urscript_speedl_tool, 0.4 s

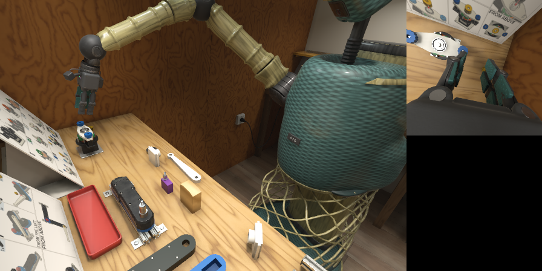R -456 338 789, -32 95 -7, -61 -14 78, 42. Base. Camera 485, 2 49 87, 100 -4 0

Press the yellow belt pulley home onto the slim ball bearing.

speedl(in_tool([-0.071, 0.139, 0.143, 0.24, -0.53, 0.01]), a=5)
rq_move(159)
set_base([0.000, 0.000, 0.000])
